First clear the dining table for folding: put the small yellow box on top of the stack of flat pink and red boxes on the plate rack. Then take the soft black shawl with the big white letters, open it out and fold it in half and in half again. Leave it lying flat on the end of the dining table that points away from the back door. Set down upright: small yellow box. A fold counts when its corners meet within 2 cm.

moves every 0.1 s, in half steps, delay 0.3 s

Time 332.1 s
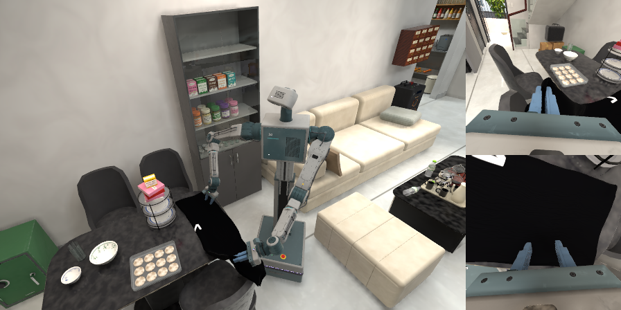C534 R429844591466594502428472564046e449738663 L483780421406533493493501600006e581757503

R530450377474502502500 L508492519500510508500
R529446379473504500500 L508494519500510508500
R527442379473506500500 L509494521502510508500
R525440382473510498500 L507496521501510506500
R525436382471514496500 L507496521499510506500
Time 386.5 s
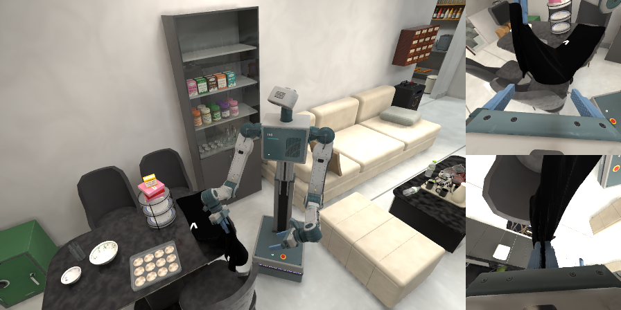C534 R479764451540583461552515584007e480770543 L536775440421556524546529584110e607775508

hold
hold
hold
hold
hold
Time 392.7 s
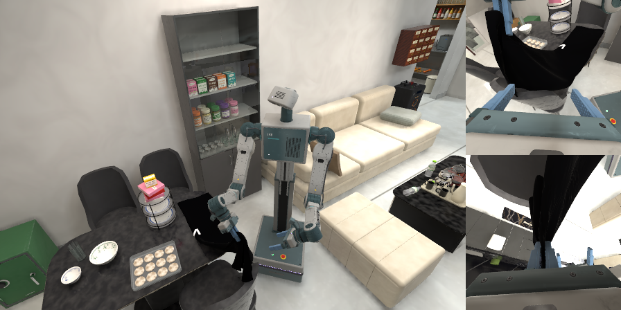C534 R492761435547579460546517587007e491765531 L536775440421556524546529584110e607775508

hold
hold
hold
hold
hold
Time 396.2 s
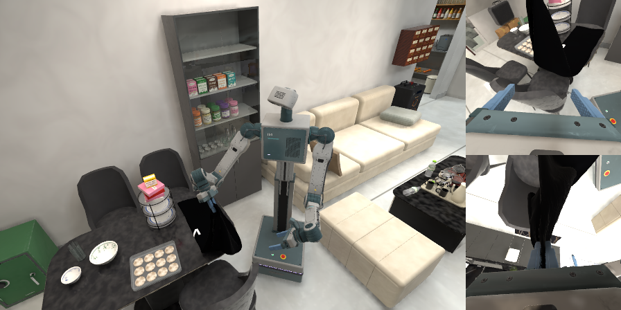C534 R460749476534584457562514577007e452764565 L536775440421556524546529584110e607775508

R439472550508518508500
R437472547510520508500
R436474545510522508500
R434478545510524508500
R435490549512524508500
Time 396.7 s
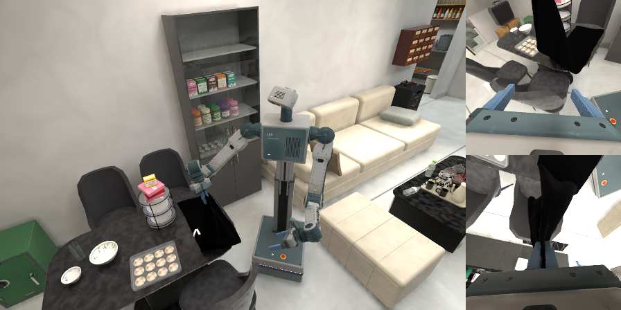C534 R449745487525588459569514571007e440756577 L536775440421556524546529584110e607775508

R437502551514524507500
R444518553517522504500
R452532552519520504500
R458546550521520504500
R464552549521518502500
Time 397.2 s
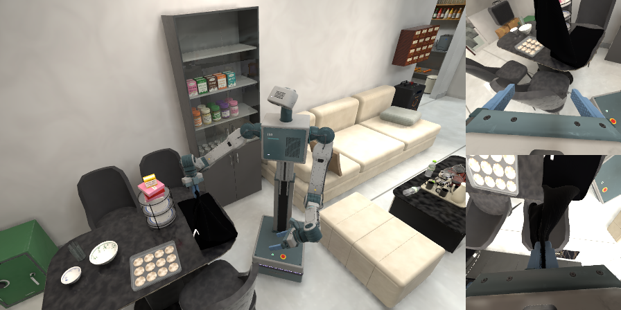C534 R434741496513592463579513560007e431746588 L536775440421556524546529584110e607775508

R468556548521518502500
R468556550521518502500
R470556550521518502500
R468556550520518500500
R468556548520518500500
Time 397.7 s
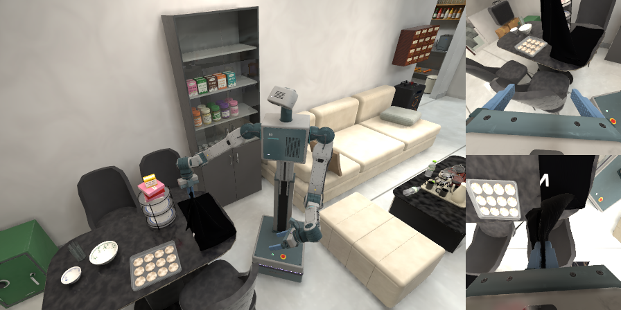C534 R423752508506597477587506548007e428743599 L536775440421556524546529584110e607775508

R465554547518518500500
R462554543518520500500
R460552544516520500500
R460552542515520501500
R462548539513520503500
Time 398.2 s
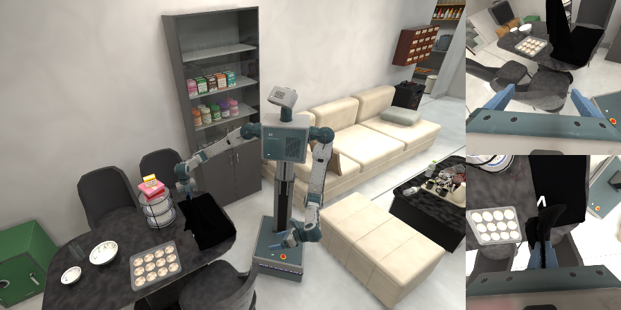C534 R415765518504600491593500537007e428743606 L536775440421556524546529584110e607775508

R473532528509514502500
hold
R499500506
hold
hold
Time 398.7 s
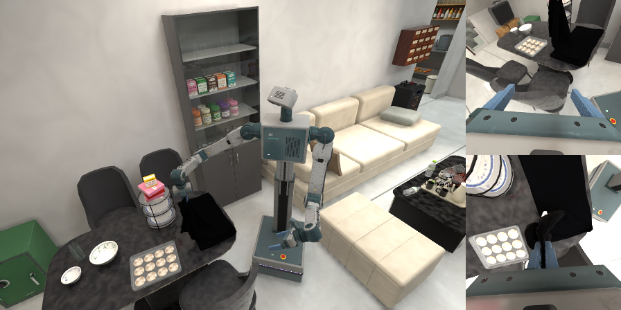C534 R406776526502600501597497524007e429743610 L536775440421556524546529584110e607775508

hold
hold
hold
R502496502502502500500
hold
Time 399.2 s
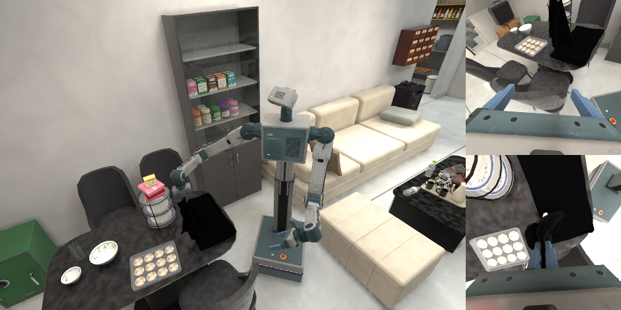C534 R406777526502600502597498523007e429743611 L536775440421556524546529584110e607775508

hold
hold
hold
hold
hold
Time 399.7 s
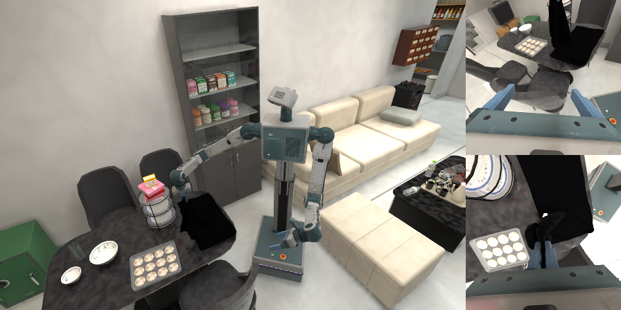C534 R405777526502600502597497523007e429744610 L536775440421556524546529584110e607775508

hold
hold
hold
hold
R488508509498504502500
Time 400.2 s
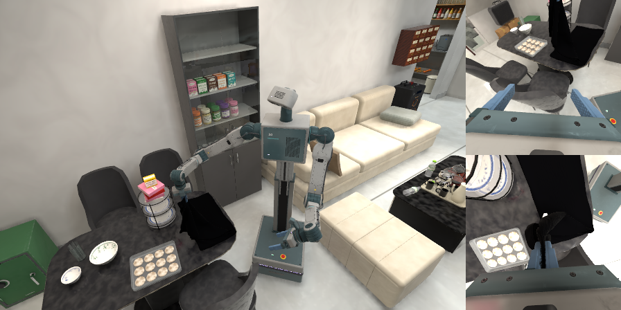C534 R405777526502600502597497523007e429744610 L536775440421556524546529584110e607775508

R474522514497506507500
R461532519498508509500
R459532517496508509500
R456532514496508509500
R458532513496508509500
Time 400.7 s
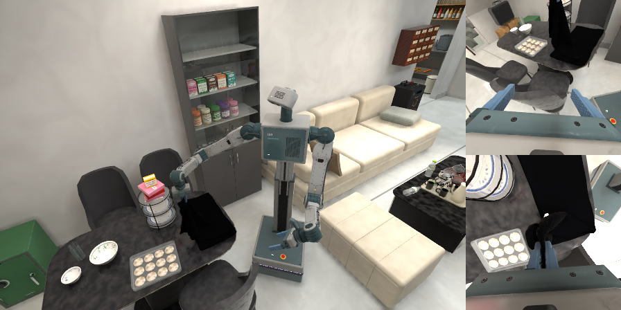C534 R404778527502600502597498522007e429743611 L536775440421556524546529584110e607775508

R464536514498508509500
R473540518500506508500
R487544525501502506500
R501542531505498503500
R512540536507496503500
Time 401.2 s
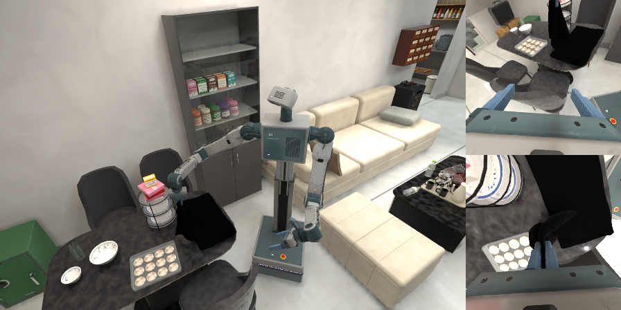C534 R394787530495600499598505517007e429742615 L536775440421556524546529584110e607775508

R521536538508494500500
R526534541510492500500
R528532545512492497500
R527530547512492497500
R525528550514492497500
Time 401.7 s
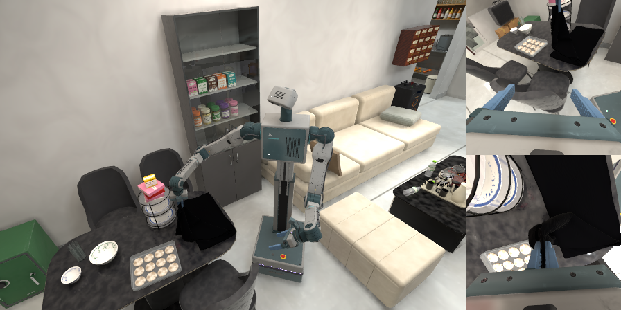C534 R393797536493600503598507518007e430743619 L536775440421556524546529584110e607775508

R523526550514492497500
R523526550514492497500
R521526551513492495500
R519528551513492495500
R517528551515490495500
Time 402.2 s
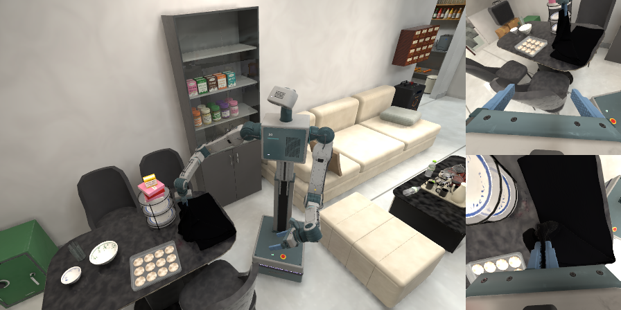C534 R398804545494599511597503525007e431742625 L536775440421556524546529584110e607775508

R517526549514490497500
R512516534510494498500
hold
R504498507
hold
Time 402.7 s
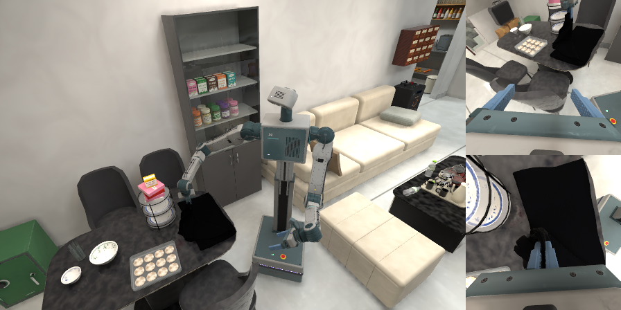C534 R402812557497598521595497531007e432742630 L536775440421556524546529584110e607775508

R502496502500498498500
hold
hold
hold
R499510515496498499500
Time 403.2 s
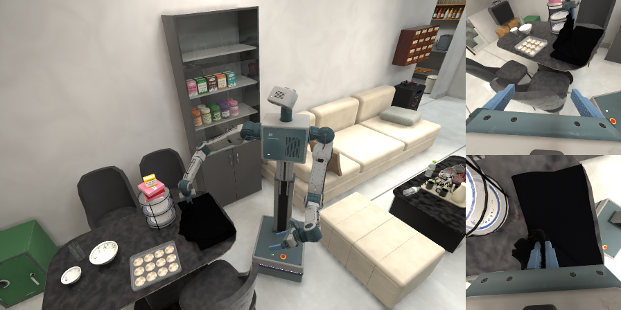C534 R402813559497597523594495533007e432742631 L536775440421556524546529584110e607775508

R496524528489496498500
R494538536483494498500
R494540538479494496500
R494540536479496496500
R495540534479496498500
R495542532480496500500
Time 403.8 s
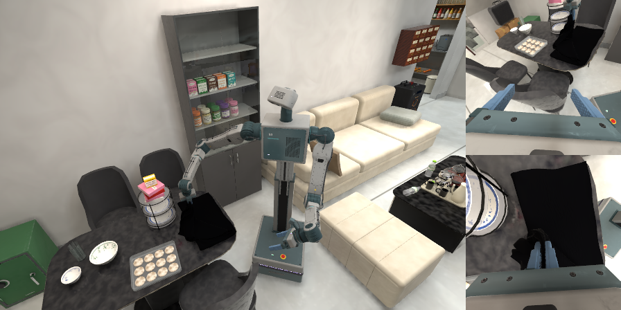C534 R401817562497598518594496535007e431736635 L536775440421556524546529584110e607775508

R497542531480496500500
R495542534480496502500
R493542534480498504500
R493542532481498506500
R493544532481498506500
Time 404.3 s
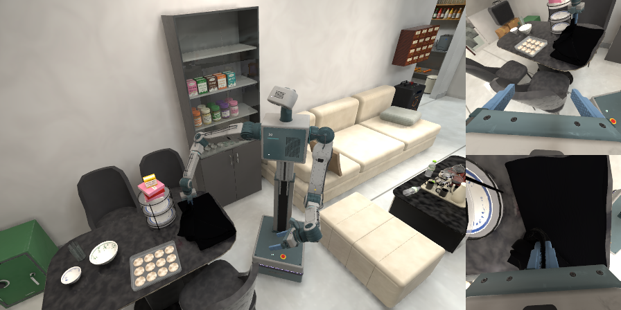C534 R400827569498600502593501537007e429725641 L536775440421556524546529584110e607775508

R492544530479500509500
R490544531479502509500
R492544528480502511500
R490544529480502513500
R492544530480504513500
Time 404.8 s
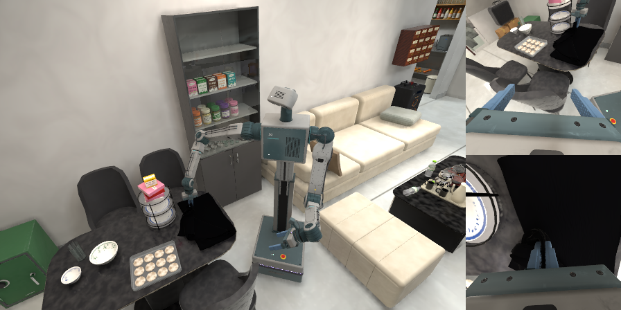C534 R397837576495599488592509538007e431725645 L536775440421556524546529584110e607775508

R492540530481504514500
R497526523
R501512512493502508500
R501500504
hold
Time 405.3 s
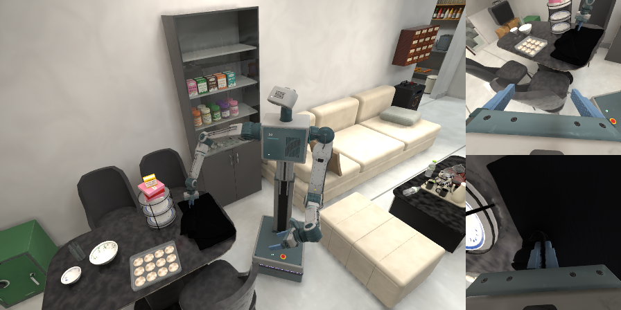C534 R395848582487595473592522533007e437732652 L536775440421556524546529584110e607775508

hold
hold
hold
R500496502
R500496500
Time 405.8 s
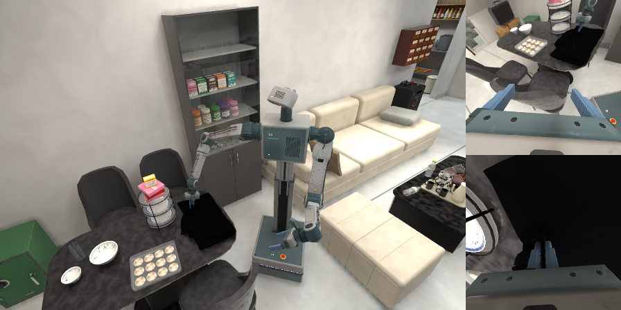C534 R395850583484594471591525532007e439733653 L536775440421556524546529584110e607774507

hold
R500498500
hold
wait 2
R501508506
R500518508498500500507
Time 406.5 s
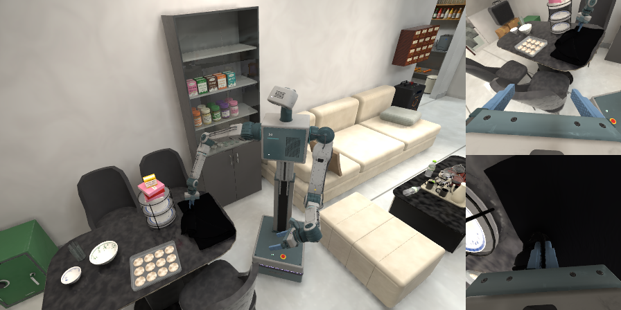C534 R395850583484594471591525532007e439734653 L536775440421556524546529584110e607774508

R500518508
R499508506
R501500504
R500496502500500502514
R502496502
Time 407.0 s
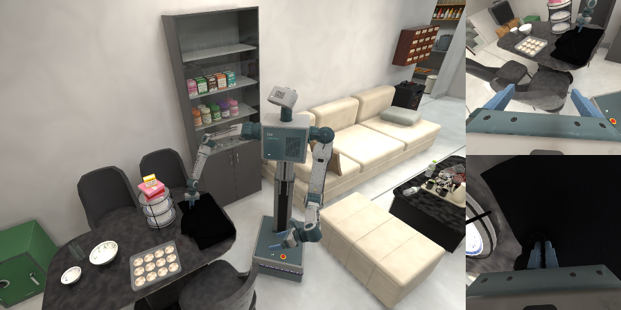C534 R394852584485594470591525532010e441737653 L536775440421556524546529584110e607774507

R502496502500500500514
hold
R501494504502502500504
R500482508513502495500
R499468513525500491500
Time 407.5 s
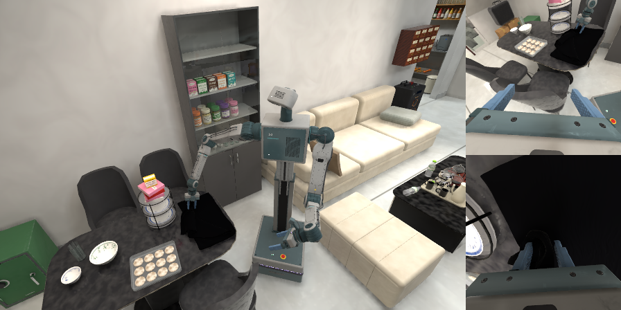C534 R394853584484594470591525532042e441737653 L536775440421556524546529584110e607774507

R502452510534498486500
R505444505536496486500
R510438490536492488500
R512434479533486491500
R516430470531484493500
